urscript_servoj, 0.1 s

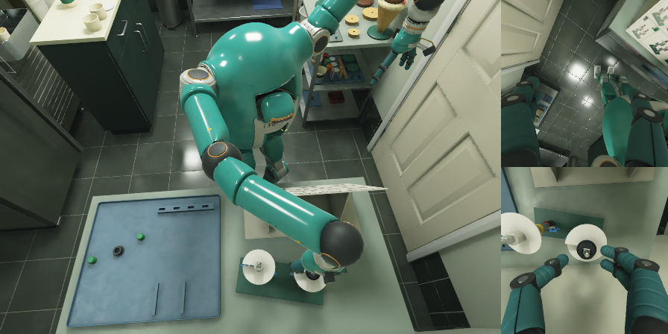R joints 101 42 -69 39 91 -102 -41, 618 -255 270, 0 0 -100, 50 87 0, 47, tips 0 -33 145, 12 31 146, -12 32 146. L joints 8 133 20 115 -43 87 -56, 300 321 360, 0 0 -100, 0 -100 0, 126, tips 0 75 145, 12 -74 147, -12 -74 147. Torso joints 485. Base. Camera 636 -428 939, -44 26 -86, 56 83 -3
servoj([1.7669, 0.7318, -1.2080, 0.6743, 1.5923, -1.7806, -0.7223]) # right
rq_move(160) # right
set_thumb([0.000, -0.033, 0.145]) # right
set_index([0.012, 0.031, 0.146]) # right
set_middle([-0.012, 0.032, 0.146]) # right
servoj([0.1449, 2.3177, 0.3564, 2.0077, -0.7572, 1.5227, -0.9769]) # left
rq_move(0) # left
set_thumb([0.000, 0.075, 0.145]) # left
set_index([0.012, -0.074, 0.147]) # left
set_middle([-0.012, -0.074, 0.147]) # left
set_torso([0.485])
set_base([0.000, 0.000, 0.0000])

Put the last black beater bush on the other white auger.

servoj([1.7560, 0.8430, -1.1756, 0.8548, 1.6130, -1.8215, -0.6454]) # right
rq_move(159) # right
set_index([0.012, 0.032, 0.146]) # right
servoj([0.1431, 2.3208, 0.3584, 2.0083, -0.7551, 1.5209, -0.9758]) # left
